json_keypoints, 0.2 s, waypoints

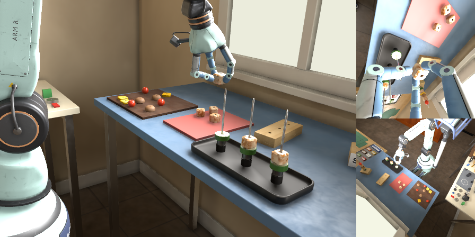R 444 63 202, 37 12 -92, 88 27 39, 26, tips 0 -16 133, 20 11 147, -21 12 148. Base. Camera 108 -740 405, 26 90 -35, 96 -27 3
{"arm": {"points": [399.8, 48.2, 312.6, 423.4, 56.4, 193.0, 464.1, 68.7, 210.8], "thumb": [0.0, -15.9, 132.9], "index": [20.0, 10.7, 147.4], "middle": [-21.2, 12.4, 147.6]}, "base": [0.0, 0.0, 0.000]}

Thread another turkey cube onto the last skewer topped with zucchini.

{"arm": {"points": [398.5, 15.2, 337.0, 427.5, 25.2, 220.0, 454.8, 34.6, 231.7], "thumb": [0.0, -16.0, 132.9], "index": [13.9, 9.5, 145.7], "middle": [-14.5, 11.8, 145.5]}}
